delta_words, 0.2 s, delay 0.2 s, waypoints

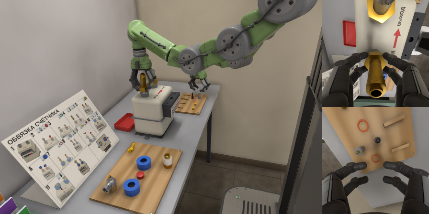R 205 625 1391, 0 100 0, -76 0 66, 33, tips 18 -25 130, 18 24 131, -18 24 130, -18 -24 131. L -109 418 1010, 1 100 -1, 96 -1 -29, 33, tips 18 24 147, 18 -25 147, -18 -24 147, -18 24 147. Base. Camera 1370, -3 46 89, 100 7 0

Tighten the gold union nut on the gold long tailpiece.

R right 0 tipaway 0 close 1t500500500i500500500m500500500r500500500 L right 0 tipaway 0 close 20t500475489i500535483m500535484r500465483 B500500500
